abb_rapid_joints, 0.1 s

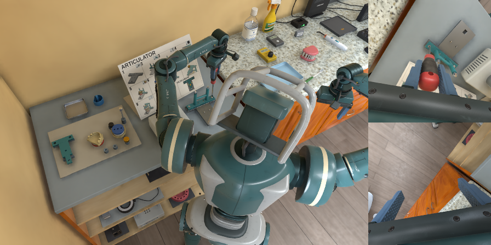R joints -23 128 32 114 -56 80 -141, 384 -289 288, 0 0 -100, 0 100 0, 110. L joints 98 25 -95 63 -83 92 -73, 588 176 201, 0 0 -100, -93 36 0, 31. Torso joints 464. Base. Camera -407 80 1119, 58 15 -80, 25 -97 1
T_ROB_R: MoveAbsJ [-22.7,128.5,32.4,114.1,-56.1,79.7,-140.6], vmax, fine, tool0;
T_ROB_R: g_MoveTo 110.0;
T_ROB_L: MoveAbsJ [97.6,25.0,-94.6,62.6,-83.4,91.9,-73.4], vmax, fine, tool0;
T_ROB_L: g_MoveTo 31.2;
Set_torso [464.4];
Set_base [0.0,0.0,0.0];

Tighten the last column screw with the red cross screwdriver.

T_ROB_L: MoveAbsJ [97.8,25.0,-95.1,62.6,-83.1,91.6,-43.0], vmax, fine, tool0;
T_ROB_L: g_MoveTo 21.7;
Set_base [0.1,0.0,0.0];
